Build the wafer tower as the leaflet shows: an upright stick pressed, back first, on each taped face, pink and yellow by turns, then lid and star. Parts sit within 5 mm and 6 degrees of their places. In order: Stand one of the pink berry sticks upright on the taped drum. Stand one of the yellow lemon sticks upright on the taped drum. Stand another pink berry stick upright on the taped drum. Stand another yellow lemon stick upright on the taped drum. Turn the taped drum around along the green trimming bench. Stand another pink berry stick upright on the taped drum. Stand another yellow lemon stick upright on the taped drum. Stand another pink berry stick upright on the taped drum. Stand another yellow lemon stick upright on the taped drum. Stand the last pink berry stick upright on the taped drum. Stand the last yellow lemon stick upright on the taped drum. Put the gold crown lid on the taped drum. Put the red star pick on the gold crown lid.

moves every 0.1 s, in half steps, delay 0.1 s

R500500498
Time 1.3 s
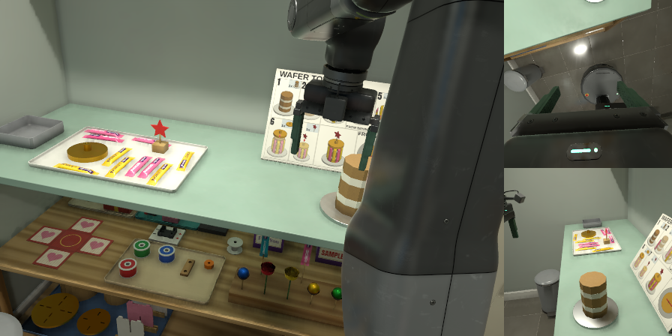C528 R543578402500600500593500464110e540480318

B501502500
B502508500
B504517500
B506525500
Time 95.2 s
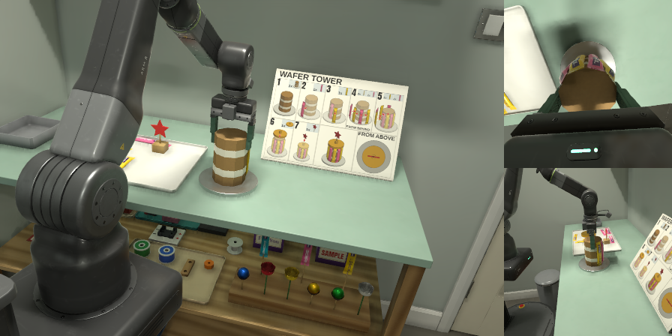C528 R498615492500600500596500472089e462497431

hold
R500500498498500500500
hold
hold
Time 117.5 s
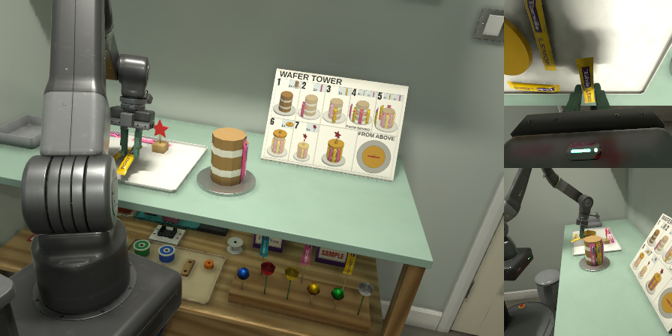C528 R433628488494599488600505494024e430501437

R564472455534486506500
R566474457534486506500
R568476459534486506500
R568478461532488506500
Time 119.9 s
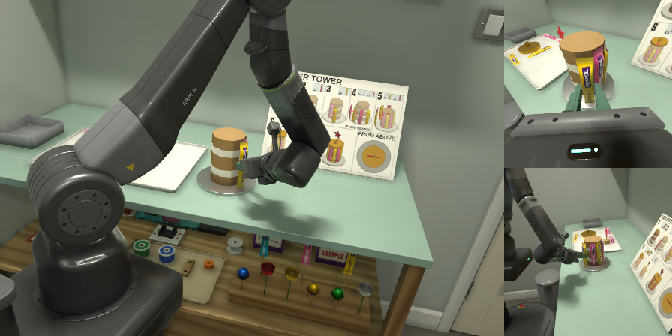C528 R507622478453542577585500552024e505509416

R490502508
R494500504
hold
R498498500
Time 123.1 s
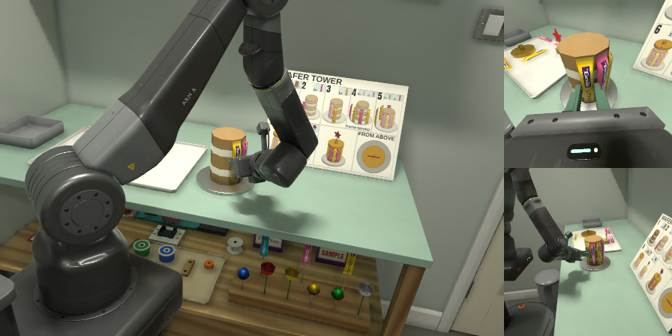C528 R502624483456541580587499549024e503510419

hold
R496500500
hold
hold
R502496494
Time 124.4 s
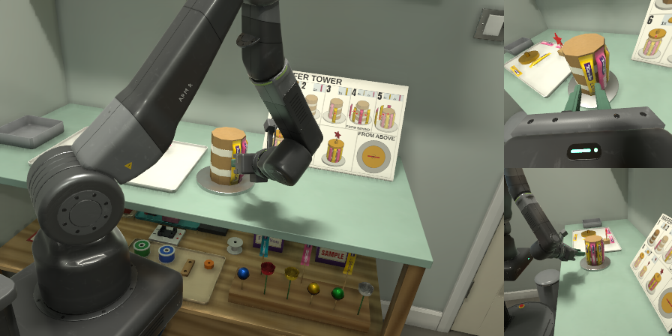C528 R503618474457544579590516541003e500503412

R443472483479506527500
R439472489477504527500
R438472493475502527500
R436474499475502527500
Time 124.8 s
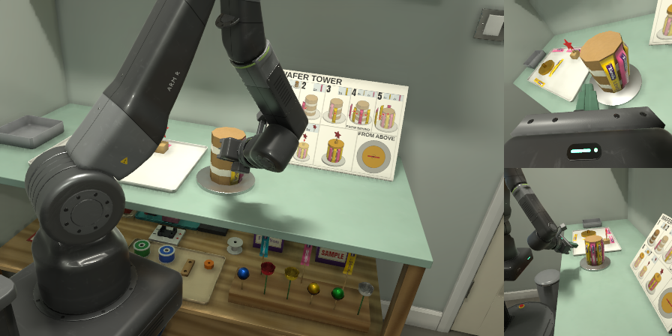C528 R490612471450547572585541532000e490497410

R434478503475500525500
R430480505473500523500
R428482505471498523500
R428484509471498521500
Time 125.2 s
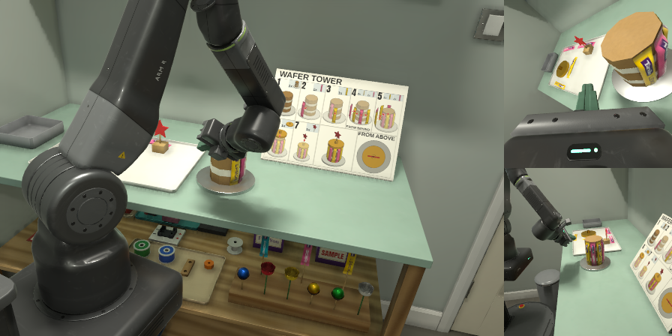C528 R475608472441551562576562521000e479492411

R429488515471496519500
R429490519469496520500
R429492521467498518500
R429492523467498514500
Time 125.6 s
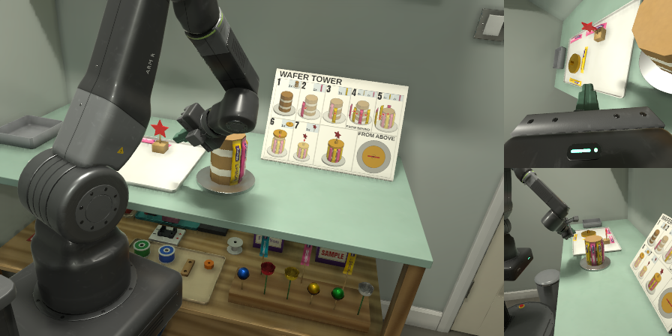C528 R460606477432556548566575506000e470490414

R427494528467498514500
R430496535467500512500
R434498539464502510500
R436500543464504508500
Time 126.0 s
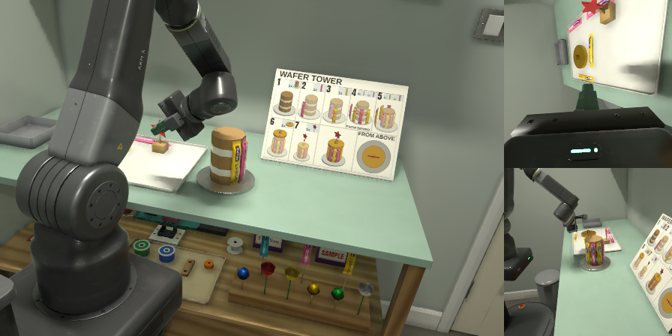C528 R444605484427560532559579485000e461491420

R436504545466506506500
R438506547466508504500
R442508547466510502500
R444508549466512502500
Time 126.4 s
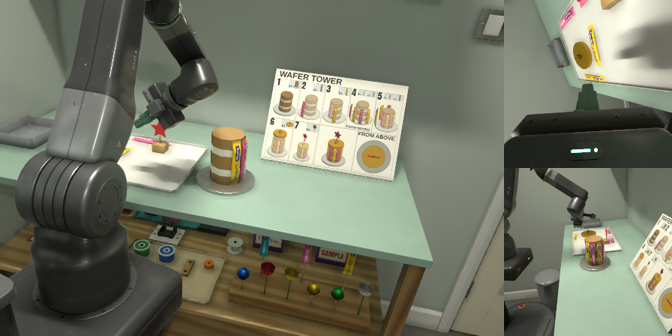C528 R430607495427565519555574461000e454495428

R446508553468514500500
R447510555468516500500
R449512555470520497500
R453514554470522497500
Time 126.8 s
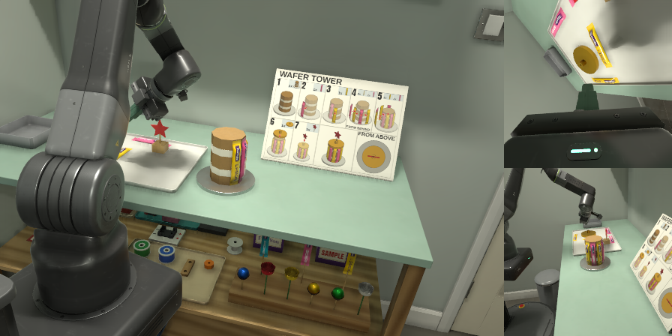C528 R419610507429570511550560438000e447500437

R455512556472522497500
R461514556474524497500
R465514556474526495500
R467516556476526495500
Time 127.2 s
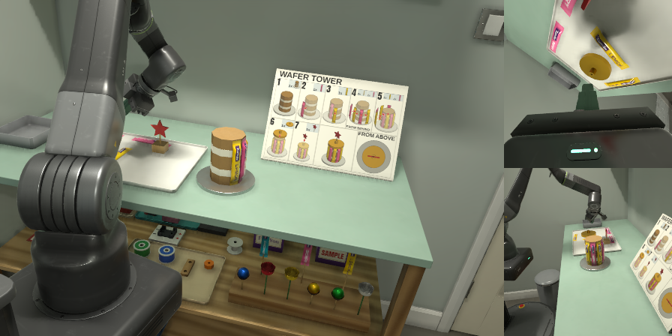C528 R409613520433574508538543418000e440507446

R469518556478526497500
R473522555478528497500
R477524555478530497500
R477526555480530497500
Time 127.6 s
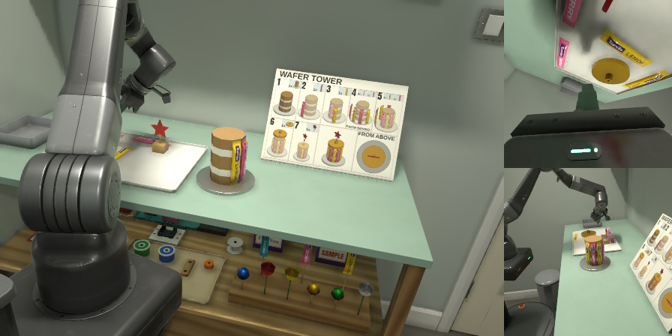C528 R403618533437577507521526406000e435516454

R479528555480530497500
R481530555482530497500
R483530555482530497500
R484528549484530497500
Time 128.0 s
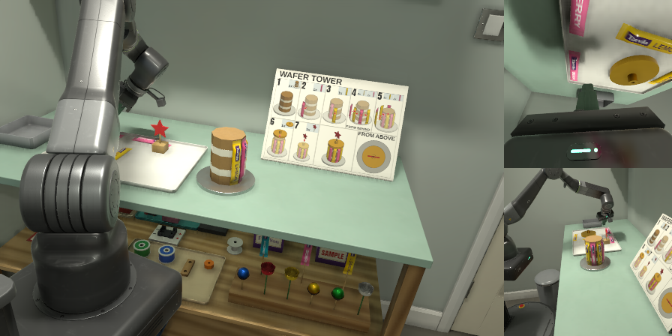C528 R398626547442581509496509400000e431526462

R486526541486526499500
R489524527490520498500
R491520514492516498500
R494510506496510500500
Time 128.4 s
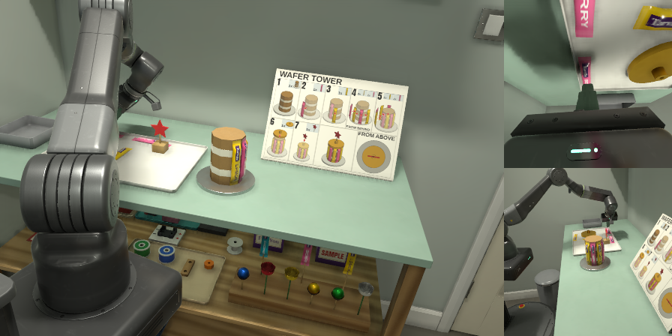C528 R395631553444582511483501401000e428534466

R500504502498504500500
R502500498500502500500
hold
hold
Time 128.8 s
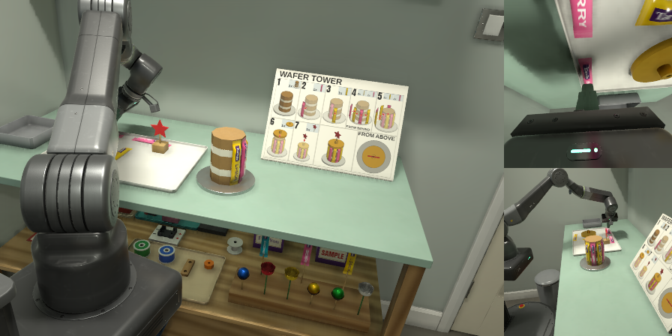C528 R395632553444582511481500402000e428534466

hold
hold
hold
R504498498
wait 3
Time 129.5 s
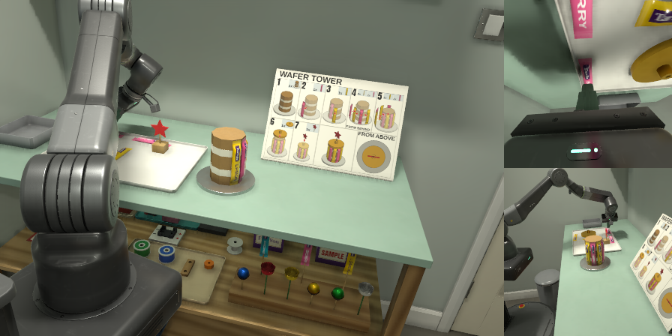C528 R395632553444582511481500402000e428534466

R484516503
R468532508500498500500
R470532507
R482520503
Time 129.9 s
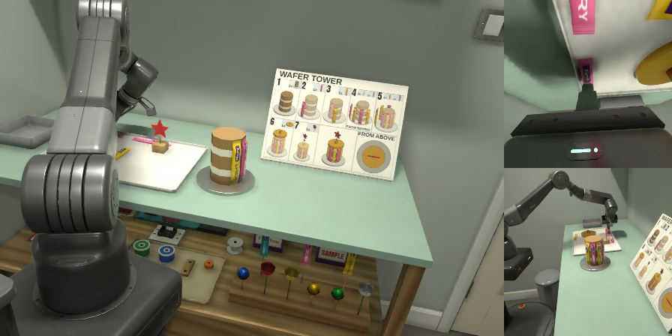C528 R391637555444582510482500402000e425539468

R490510500
R494504498
R498502490
R497500480
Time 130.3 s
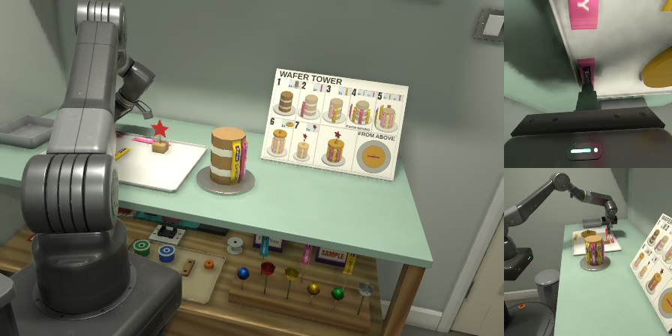C528 R389639554444582511482500402000e424540469

R497502476
R497502478
R499502484
R500498492
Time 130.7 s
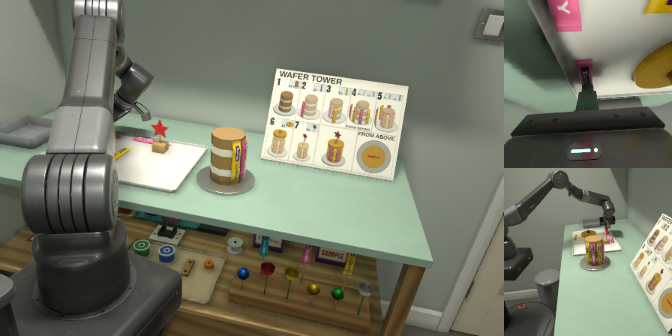C528 R388639551444582511481501402000e424537467

R500486494
R504476496500500500533
R514472497496500500500
R526474499494500502500
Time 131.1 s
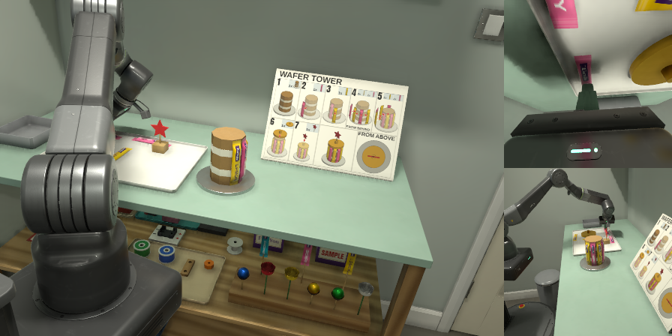C528 R389636550444582510481499402001e425535466

R532476498492500502500
R532478496492500502500
R518486497
hold
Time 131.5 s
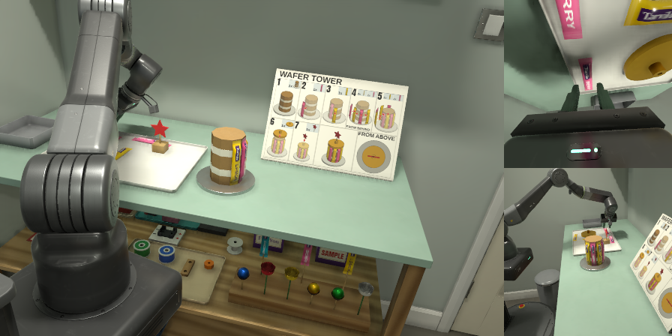C528 R395632550443582506481494402033e429534466

hold
hold
hold
R486518501
R472536503500502500500
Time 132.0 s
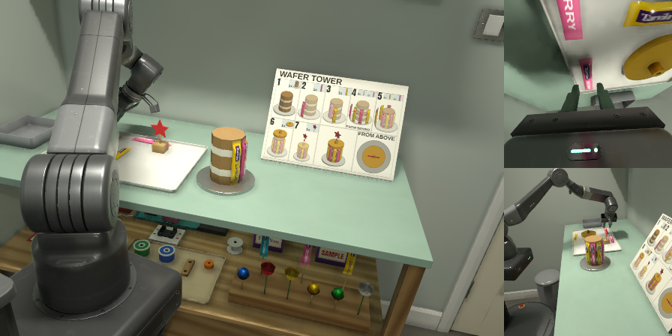C528 R394633550443582506481494402033e428536467

R472536503
R480524503
R488516501
R492510498
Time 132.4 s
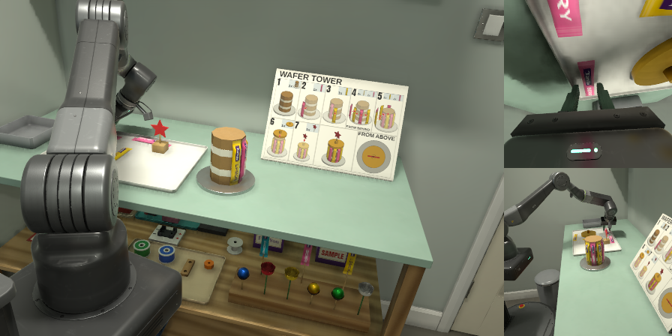C528 R389640552443582506481494402033e425540469

hold
R500500498
R502498498500500500485
hold
hold
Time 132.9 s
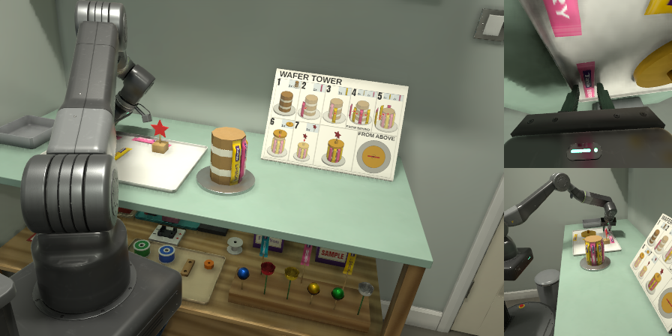C528 R389641552443582506481494402033e425541469

hold
hold
hold
R504482492502498500500
R505468486504496502500
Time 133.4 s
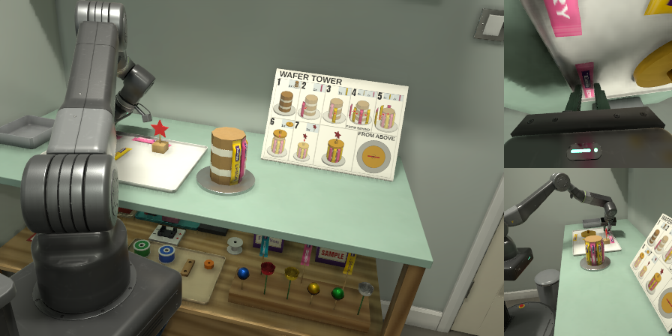C528 R389641551443582506481494402023e425540468

R509464478510490504500
R513466471514484507500
R516468463518478509500
R518470455522476509500
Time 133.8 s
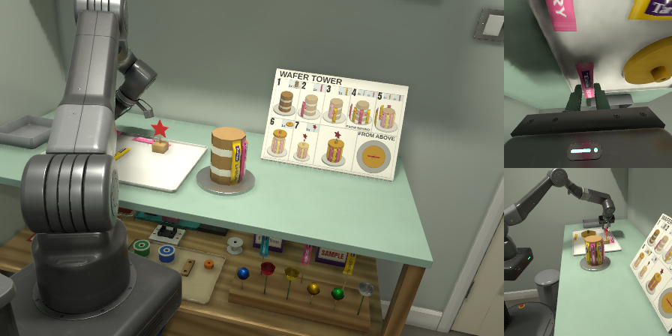C528 R391632545438578508492504400023e428531464

R524468451524476509500
R528468449524476509500
R531474446526478509500
R533478444528480507500
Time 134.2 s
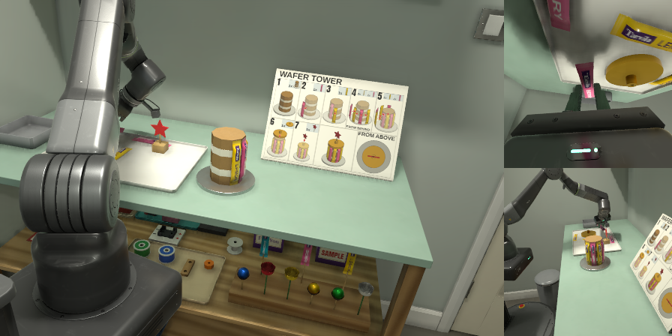C528 R396627536432573511507521403023e434520458

R535476444530480507500
R537476444532482506500
R541480442532484504500
R543484442534486500500
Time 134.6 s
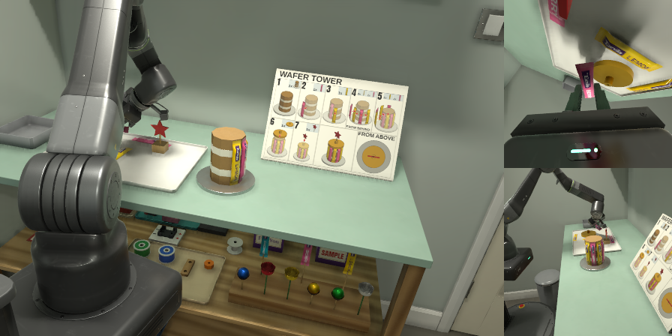C528 R404622524427566518518544412023e442511450

R545484444534488498500
R547484444534490498500
R545486446536492496500
R544486448536494494500
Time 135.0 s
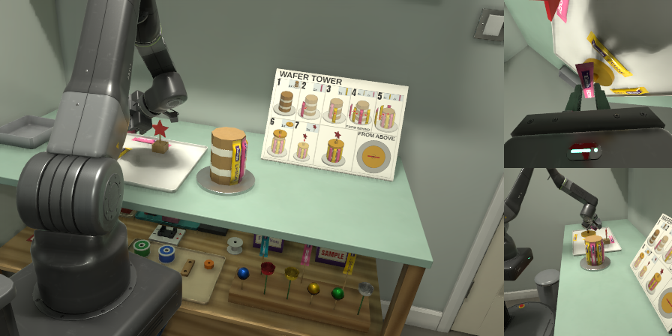C528 R414619512426560529525565429023e449504442

R548486450536496490500
R554486449533498488500
R556488449533500486500
R554492451533502482500
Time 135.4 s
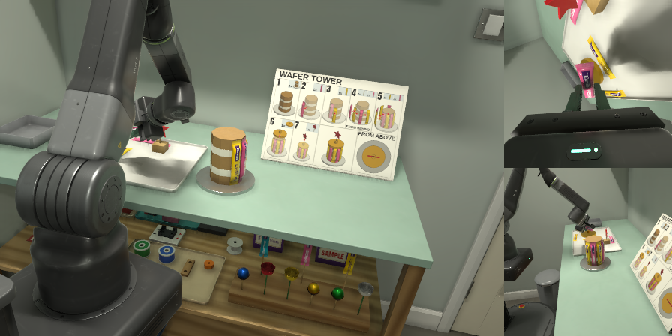C528 R425616501429556543532580449023e456498434

R552494453531502480500
R552494457529502479500
R556496459527504477500
R558498459525506475500
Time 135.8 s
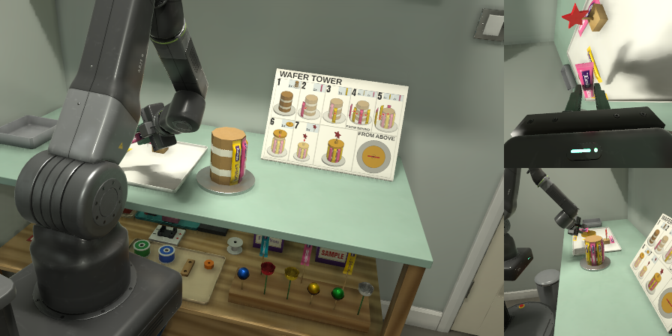C528 R437615492439554558544584467023e462494426

R558498463525506473500
R558500465523506471500
R556502465519508471500
R556502465517508469500
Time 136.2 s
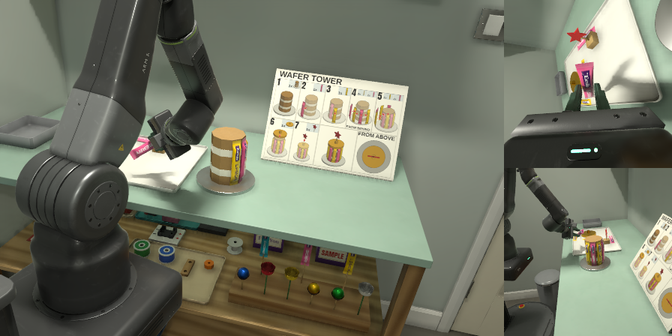C528 R452615483456554571561576480023e468492419

R559500467516508467500
R559498471514508467500
R561498473510508465500
R561500473508506464500
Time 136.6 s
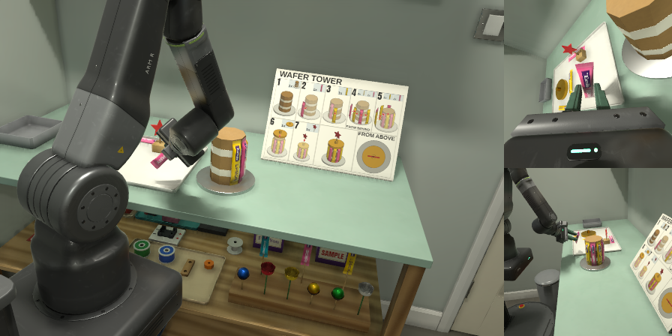C528 R463615477472555579576563483023e472490412

R559502475506506464500
R559502481506506464500
R561504483504504464500
R563508487500502464500
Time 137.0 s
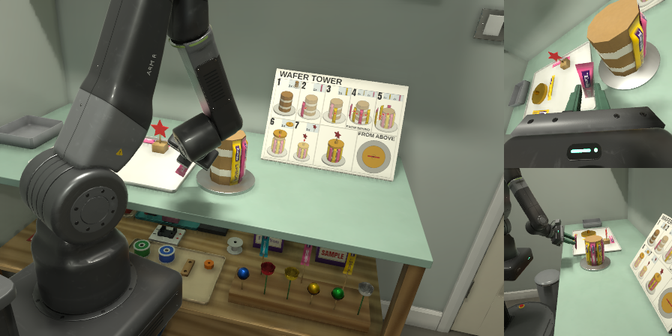C528 R479616472492556582591538483023e477490408

R562512491498500464500
R558512495498500464500
R548512506498498468500
R537510514497494474500
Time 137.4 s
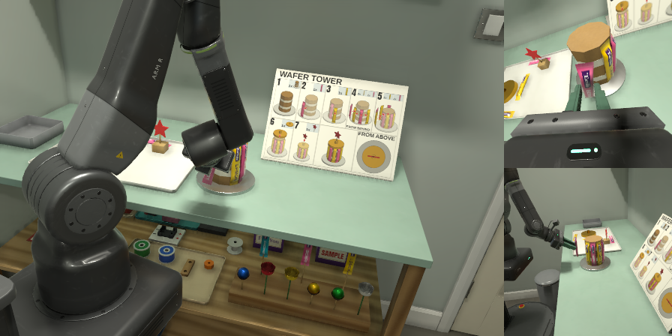C528 R490618471505557582597515483023e483492408

R521510519497492478500
R509508520499492482500
R503506518500494490500
R501504516
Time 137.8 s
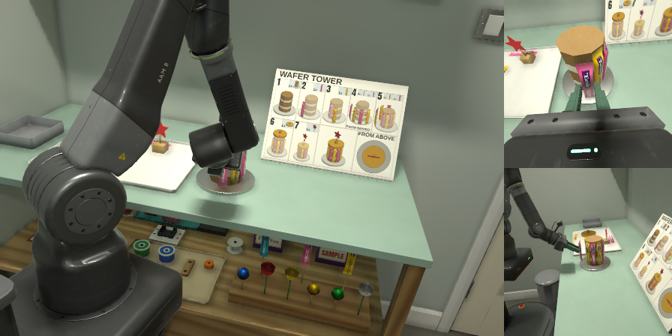C528 R495621476509557581599500489023e485495412

R498502510
R498502506
hold
hold
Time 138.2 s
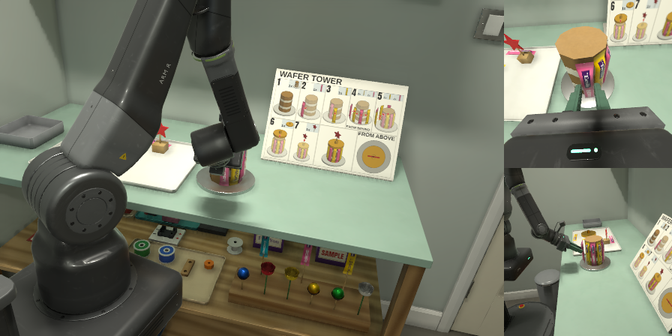C528 R495622477509557581599500489023e485495413

R498498500
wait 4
R496500500
hold
hold
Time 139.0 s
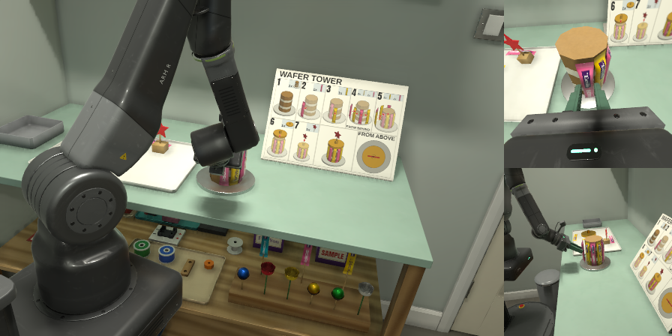C528 R494622478509557581599500489023e485495413

hold
R498500502500502500500
R498504506500504500500
R498504508
R498502510
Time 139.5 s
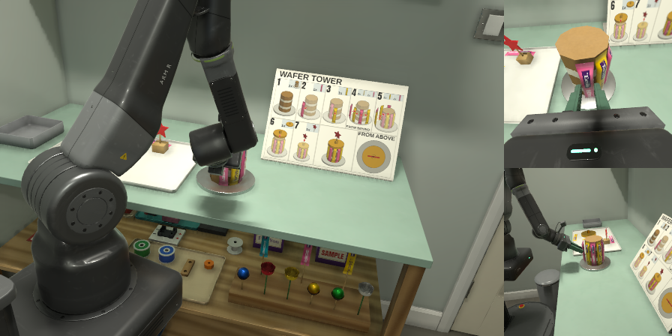C528 R494622479510558581599500487023e485496415

R500500510
R500500506
R498500504
hold
